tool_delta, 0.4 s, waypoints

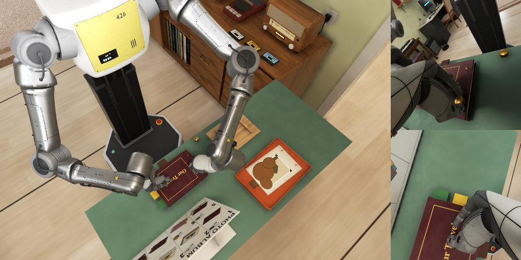R -107 1052 339, 67 70 24, -66 71 -24, 10, tips 16 32 134, 16 69 135, 6 47 80, -11 44 71. L 41 1059 403, -1 100 -2, 97 0 -25, 14, tips 16 -35 134, 26 -66 136, 7 -65 135, -11 -47 60. Base. Camera 1108, 1 87 49, 100 -1 0

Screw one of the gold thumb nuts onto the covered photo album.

R500505504500500501512t500501500i497524502m500500500r500500500 L500500500501502549486t499490497i499507497m500506498r500500500 B500500500
